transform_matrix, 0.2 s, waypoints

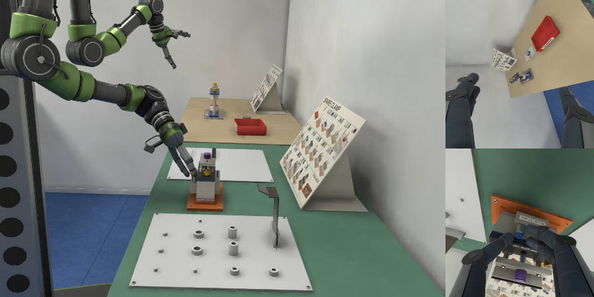R 381 -213 890, 46 -14 -88, -8 98 -20, 19, tips 0 -19 146, 12 18 147, -12 17 147. L 469 491 1189, 71 50 -50, -41 -28 -87, 126, tips 0 75 145, 12 -74 147, -12 -74 147. Base. Camera 160 -1295 1282, 27 92 -28, 96 -27 4
right matrix: -0.884 -0.081 0.461 0.381 -0.164 0.976 -0.142 -0.213 -0.438 -0.201 -0.876 0.890; gripper: 0.019; thumb: 0.000 -0.019 0.146; index: 0.012 0.018 0.147; middle: -0.012 0.017 0.147
left matrix: 0.572 -0.407 0.712 0.469 -0.820 -0.283 0.498 0.491 -0.001 -0.868 -0.496 1.189; gripper: 0.126; thumb: 0.000 0.075 0.145; index: 0.012 -0.074 0.147; middle: -0.012 -0.074 0.147
base: 0.000 0.000 0.000

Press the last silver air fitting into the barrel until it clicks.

right matrix: -0.800 -0.368 0.475 0.378 -0.417 0.909 0.002 -0.203 -0.433 -0.196 -0.880 0.898; thumb: 0.000 -0.018 0.145
left matrix: 0.572 -0.408 0.712 0.469 -0.820 -0.286 0.496 0.490 0.001 -0.867 -0.498 1.189
